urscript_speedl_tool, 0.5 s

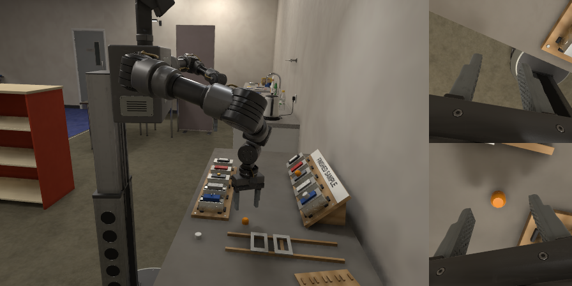R 132 529 963, 0 100 0, -95 0 -30, 68. L 15 414 1675, 0 100 0, 5 0 -100, 45. Base. Camera 619, 1 29 96, 100 -2 0

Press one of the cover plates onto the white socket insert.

speedl(in_tool([0.198, -0.005, 0.046, 0.00, 0.01, 0.66]), a=5) # right
rq_move(98) # right
speedl(in_tool([0.000, 0.000, 0.000, 0.00, 0.00, 0.00]), a=5) # left
rq_move(151) # left
set_base([0.000, 0.000, 0.000])
